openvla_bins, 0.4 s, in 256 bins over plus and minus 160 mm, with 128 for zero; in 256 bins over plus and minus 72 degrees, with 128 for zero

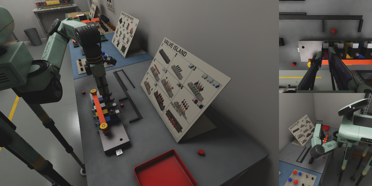R -170 -18 664, 6 77 64, 40 57 -72, 16. Base. Camera 517, -6 -77 -64

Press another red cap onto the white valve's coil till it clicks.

128 128 128 128 128 128 65 128 128 128
